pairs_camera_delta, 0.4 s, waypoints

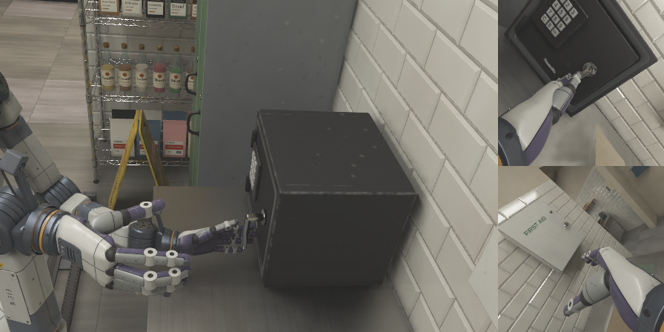R -105 87 667, 92 -15 36, 38 55 -75, 96, tips 15 -12 123, 21 106 124, 4 106 125, -13 107 122, -28 104 102. L -39 211 1204, 76 45 -47, -64 39 -66, 30, tips 56 -104 74, 27 -145 95, 5 -152 104, -18 -145 98, -39 -121 88. Base. Camera 963, 11 -81 -58

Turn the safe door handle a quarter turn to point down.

R: position x=+0 y=+4 z=-2 rotation rx=+0.2 ry=+0.0 rz=+0.0 | L: position x=-38 y=-23 z=+25 rotation rx=+4.9 ry=+2.1 rz=+1.7 grip=-1 thumb thumb_x=+0 thumb_y=+0 thumb_z=+0 index index_x=+0 index_y=+2 index_z=+2 middle middle_x=+0 middle_y=-1 middle_z=-1 ring ring_x=+3 ring_y=+12 ring_z=+11 little little_x=-1 little_y=-2 little_z=-3 | base forward=+0 left=+0 turn_left=-0.1
